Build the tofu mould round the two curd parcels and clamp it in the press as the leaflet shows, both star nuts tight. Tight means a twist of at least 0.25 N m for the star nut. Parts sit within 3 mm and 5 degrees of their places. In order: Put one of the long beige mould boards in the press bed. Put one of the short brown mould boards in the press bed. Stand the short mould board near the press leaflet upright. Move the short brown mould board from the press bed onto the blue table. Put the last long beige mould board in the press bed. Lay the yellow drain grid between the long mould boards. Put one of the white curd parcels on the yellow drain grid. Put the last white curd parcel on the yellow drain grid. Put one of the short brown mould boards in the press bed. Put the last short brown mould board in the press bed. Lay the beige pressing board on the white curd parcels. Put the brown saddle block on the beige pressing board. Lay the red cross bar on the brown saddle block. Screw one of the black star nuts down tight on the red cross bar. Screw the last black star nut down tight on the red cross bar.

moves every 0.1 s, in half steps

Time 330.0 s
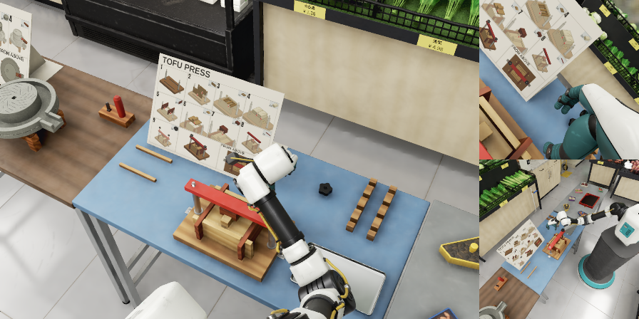C550 R515767460499600499522501598056t514511624i524582625m506582625r490540566l478539559e538756371

R598538547502526500500
R600544545502526500500
R598550545500526498500
R592558544500524498500
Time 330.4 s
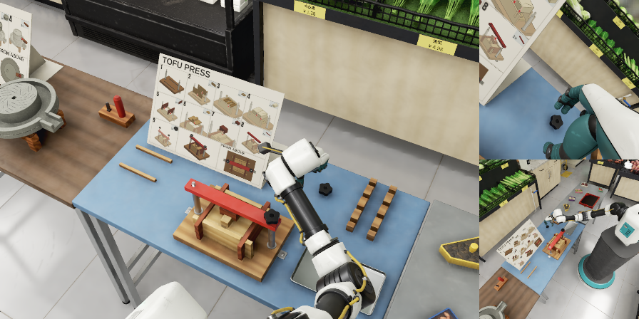C550 R536776470499600499540501592056t514511624i524582625m506582625r490540566l478539559e546750372

R582566544502522498500
R565572533502518498500
R541572522502512498500
R518560511
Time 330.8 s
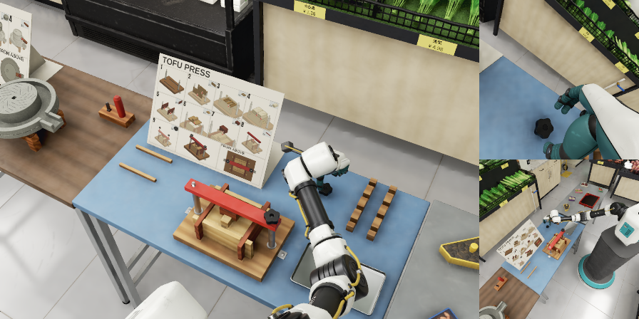C550 R550788477499600499551501586056t514511624i524582625m506582625r490540566l478539559e542749376

R504544502
R496522498
hold
hold
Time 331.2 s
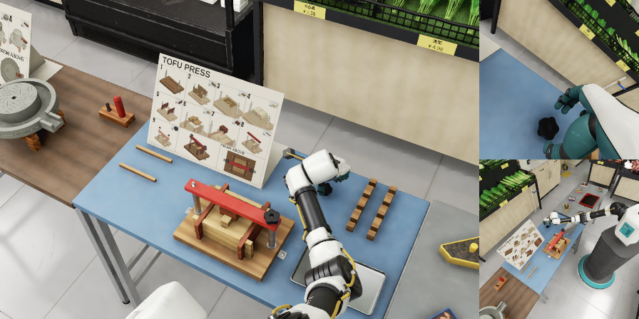C550 R552796478500600500552500586056t514511624i524582625m506582625r490540566l478539559e540750376

R498500498
hold
R498500498
R496500500
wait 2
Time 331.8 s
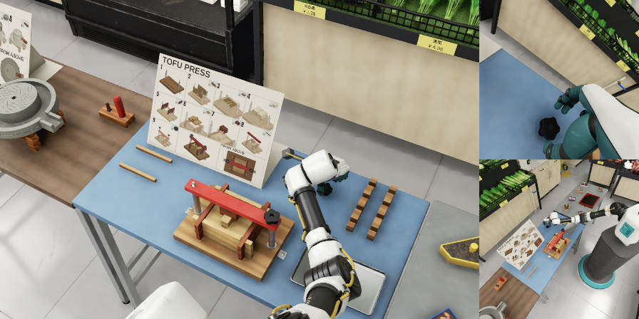C550 R551796479500600500552500586056t514511624i524582625m506582625r490540566l478539559e540750376

R500500498
hold
R500506498
R498518498
R498524498
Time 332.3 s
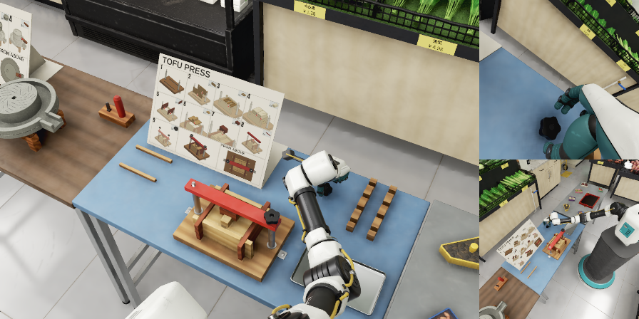C550 R552798479500600500552500586056t514511624i524582625m506582625r490540566l478539559e539751376

R498524496
R500516498
hold
R498500498
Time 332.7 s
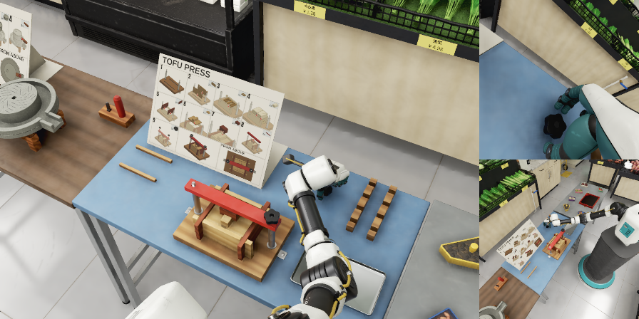C550 R552802478500600500552500586056t514511624i524582625m506582625r490540566l478539559e538751376

hold
hold
Rt501512500i500488500m500488500
hold
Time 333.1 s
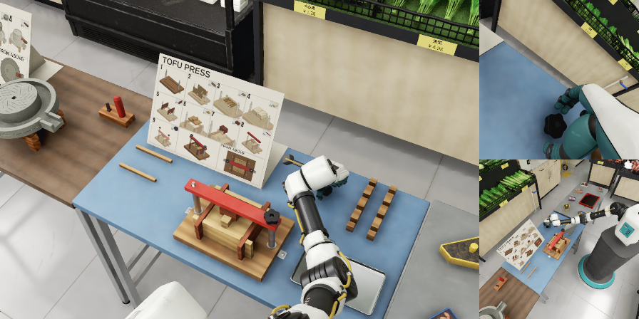C550 R551802478500600500552500586052t515513624i524580625m506580625r490540566l478539559e538751376

Rt500512500i500488500m500488500
Rt500509500m500495500
Rt500502500i499498500m500499500
Rt501513497i499493498m500494498r500500498l501500498
Rt502524493i498488497m499489496r500500497
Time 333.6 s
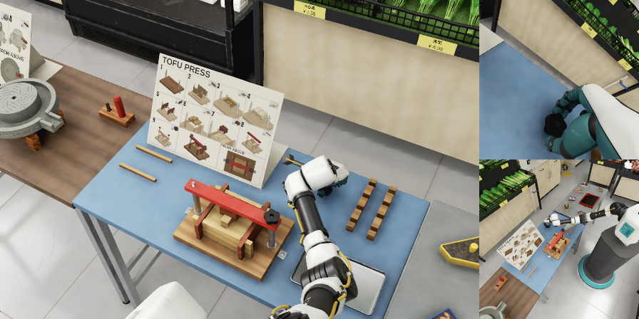C550 R551802478500600500552500586035t515521624i524571626m506571625r490540565l479539559e538751376

Rt503527492i498487496m499487495l501501497
Rt503528492i498484496m499485495r500500497
R500496500r500500497l501500498
R498484500l500500498
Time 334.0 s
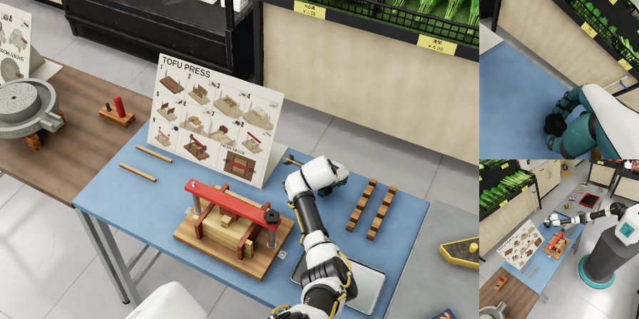C550 R551802478500600500552500586033t515522624i523570625m506570625r490540562l479540556e538751376

R496464498t502528491r500500497l500500498
R482440495500492500500t501521494i499489497m500491497l500500498
R458416490500478500500t501520495r500501497l500501498
R431410485500464500500t501521494l500501498
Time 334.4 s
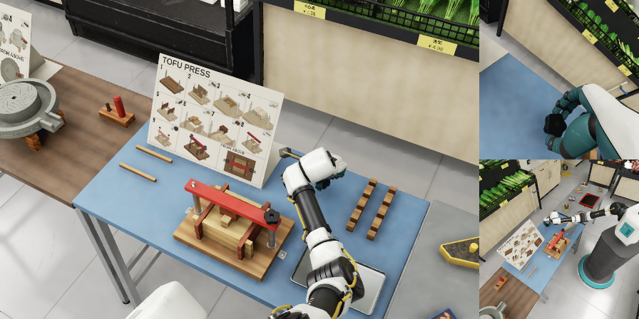C550 R548790478500600501546500589033t515522624i524570625m506569625r490540559l479540553e542750375

R409420482500452500500t501525493i499487497m500489496l500501498
R395430479498444500500t501527492i498486497m500488496r499501499
R389438477498440500500t502529491i498485496m500487495r499501499l500501499
R383446475498438502500
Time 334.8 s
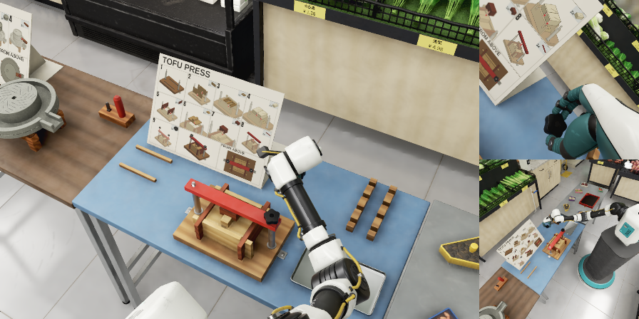C550 R527775474500600500510500600033t515522624i524570626m506569625r490542557l478541551e543750374

R381456474500438502500r500501499
R379462474500436502500
R375466474500436500500t502525493i498487497m500489496r500501499
R377468474500436500500t502527492i498486496m500488496
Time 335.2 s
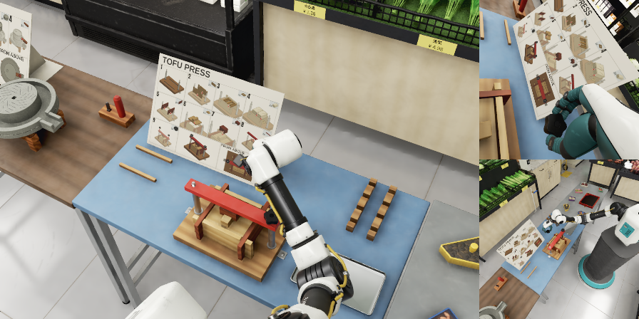C550 R506768469500600500471500596032t515522624i524570626m506569625r490542556l478542551e534752377

R377470474500436502500t502525493i498487496m500489496
R377472474500436502500t502527492i499486496m500488496
R377476476500436500500t502528491i498485496m500487495
R385480479500440500500t501521495i499489498m500491497
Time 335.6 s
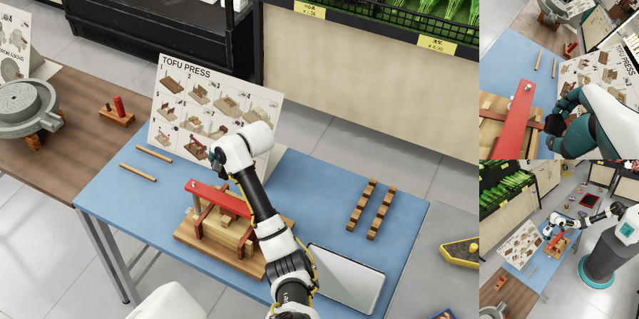C550 R477762464500600500427500569032t515522624i524570625m506569625r490543556l478542551e516751382

R393482479500444500500t501520495
R417488482500456500500
R447498487500472502500
R474504491500486502500t502520495
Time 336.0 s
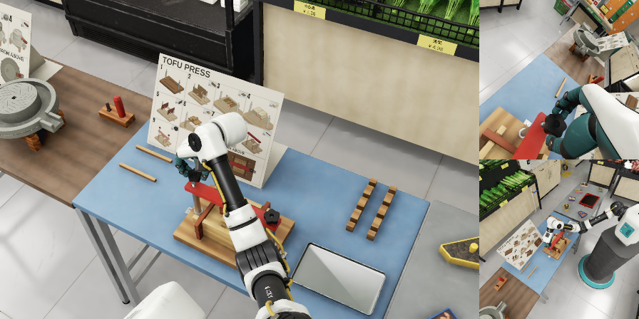C550 R460760460500600500409500542033t515522624i524570626m506569625r490543556l478542551e502746385

hold
hold
hold
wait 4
R500506496
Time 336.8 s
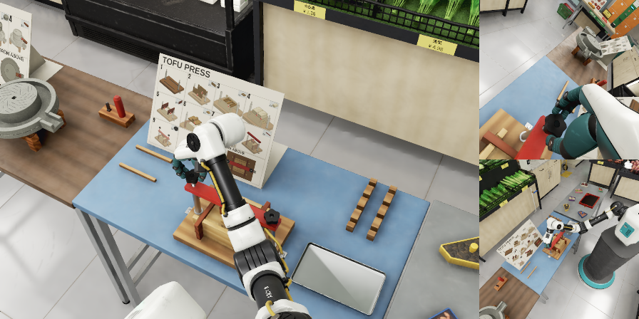C550 R459760460500600500408500540033t515522624i524570626m506569625r490543556l478542551e502746384

R500512494
R500514494
R498512496
R498510496
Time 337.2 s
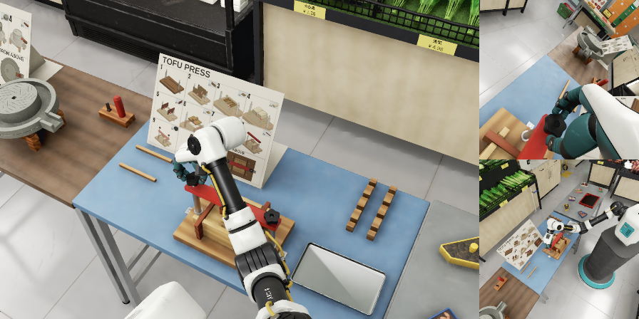C550 R459762460500600500409499540033t515522624i524570626m506569625r490543556l478542551e502748383

R500510496500508500500
R500506498500546500500
R500502496500588498500
R500502496500612498500t502523494i498487497m500489497
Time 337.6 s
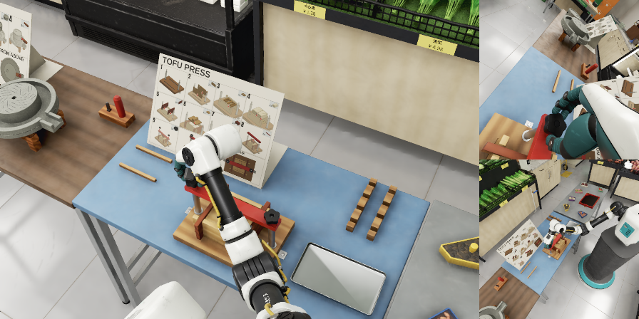C550 R459764460500600500425500567033t515522624i524570626m506570625r490543556l478542551e499753379

R500502496500608500500t503525493i498486496m500488496
R500502496500570500500t504528491i497484495m500486495
R500502496500530498500
hold
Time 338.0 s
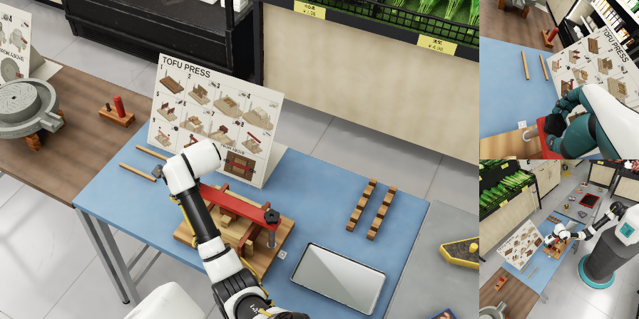C550 R459764459499600500468500595032t515523624i524570626m506570625r490543556l478542551e490756372

hold
R503508488t502521495i499488497m500490497
R507514476t500507499i500496499m500496499
R512514461t500498500i499500500m500501500
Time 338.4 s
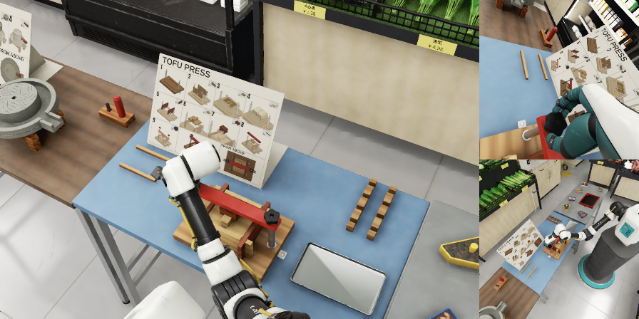C550 R459764459499600501468498595033t515525624i525574626m507573626r490543556l478542551e490757371

R518514447t499494500i499500499m500500499
R536514452t499490501i499497500m500497499
R554516462t500482500i498500499m500501498r500500503l501498502
R554514458t500474500i497504500m500508498r500499504l500499503
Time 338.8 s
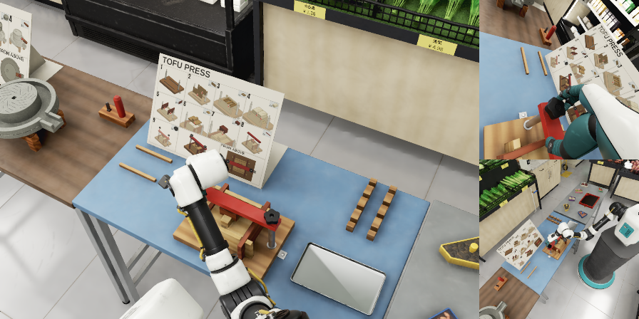C550 R465764453499600502469498595063t514517624i526602623m506586626r490543556l478541551e496762367

R534510450t501475500i496500502m500521498r500498507l501498506
R500506448t500482499i500498503m500517500r500499504l500499505
R474504453i501496502r500501504l500499502
R450502464i502498500r500500502l500500502
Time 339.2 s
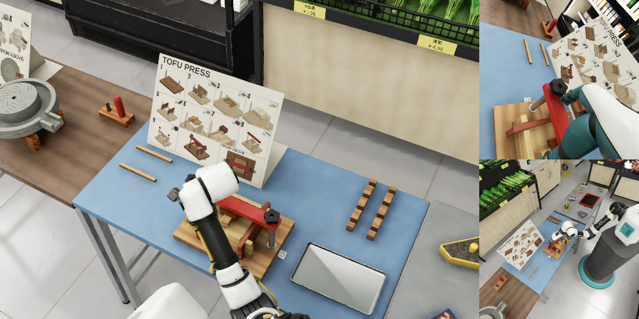C550 R470766445500600501470499595096t515492624i518603625m506604625r490541562l478539557e498766361

R435500479r500500502
R434500501i503505498m503502500
R439502521i504505499m508509499r500499501l501500501
R462506542m508520498r500499501
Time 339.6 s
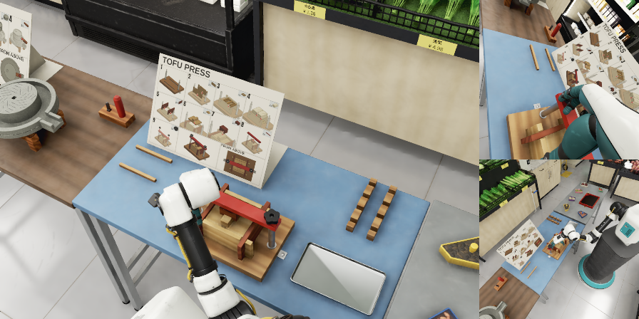C550 R459765441500600501471499596088t515490623i523603624m503582627r490541565l478539558e486764358

R493508558i501501500m506529496l500500501
R533504556m502527495r500500501
R554496539m500515496
R557494513m497503499
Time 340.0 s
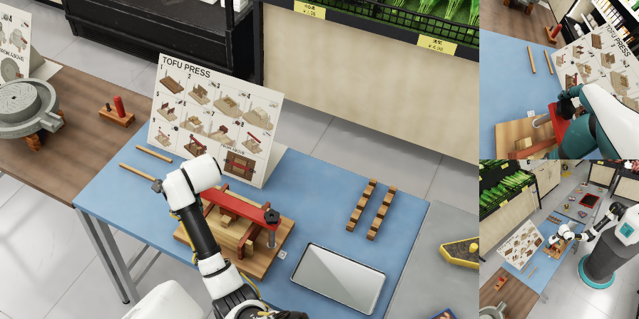C550 R462766451500600500468500595096t515490623i526606624m511614623r490540566l478539559e492761366

R554496493i497498501m496493502
R537496470i496493503m496490503
R518496455i498489504m498492502
R488498449i500488504m499496501
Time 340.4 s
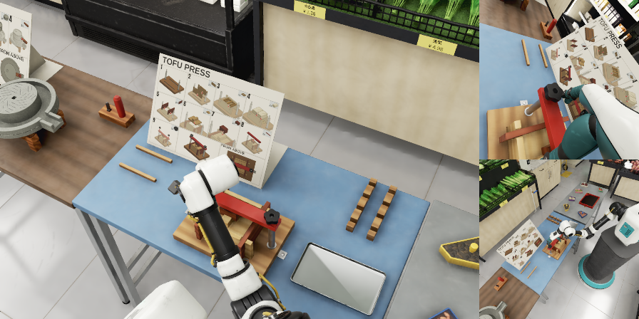C550 R470765448500600500469500595096t515490623i520609623m507606625r490541566l478539559e500764365

R462498452i501489503
R439500467i505494502
R433500487i506500500
R439504511i504503499m503505499
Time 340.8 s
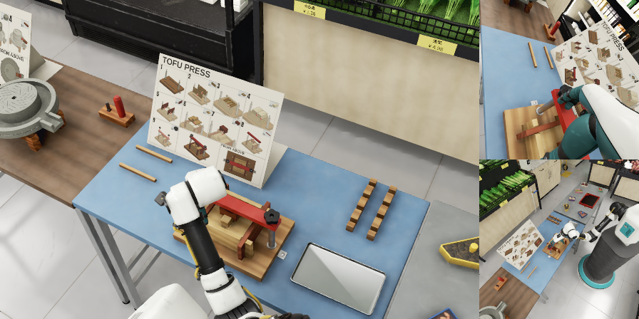C550 R463764441500600501471499596090t515490623i523598626m501593626r490541566l478539559e489765359

R454508532i502505499m504514499
R486510549i500506499m504522499
R517510555i499504499m502526498
R544506544m500519497
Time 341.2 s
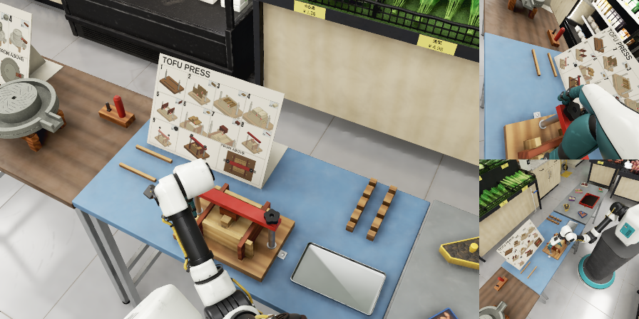C550 R457765448500600500467500595096t515490623i524603625m511607625r490541566l478539559e487761364

R557498525m498508498
R554496499m497497500
R551496478i497495502m497492502
R530500461i498491504m498491502
